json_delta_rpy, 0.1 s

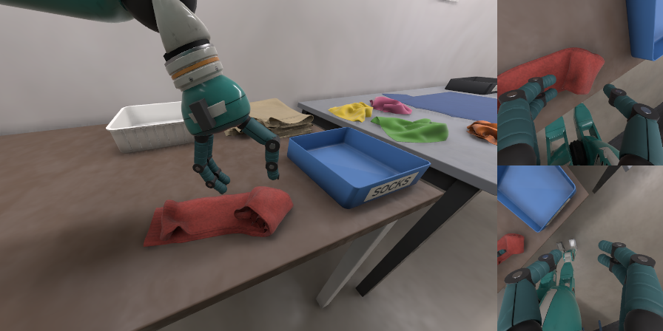R 415 -316 281, 0 1 -100, -20 -98 -1, 55, tips 0 -37 145, 12 35 147, -12 35 147. L 404 46 88, -1 -35 -94, -1 -94 35, 71, tips 0 44 146, 12 -44 147, -12 -43 147. Base. Head 8 35. Camera 195 12 257, 81 11 -57, 14 -99 0

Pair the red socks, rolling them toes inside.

{"right": {"grip": 0.44}, "left": {"position": {"x": -0.1, "y": -5.1, "z": -2.0}, "rotation": {"roll": 3.6, "pitch": -0.5, "yaw": -1.6}, "thumb": {"thumb_x": 0.0, "thumb_y": -1.5, "thumb_z": 0.0}, "index": {"index_x": 0.0, "index_y": 1.2, "index_z": 0.0}, "middle": {"middle_x": 0.0, "middle_y": 1.4, "middle_z": 0.0}}}
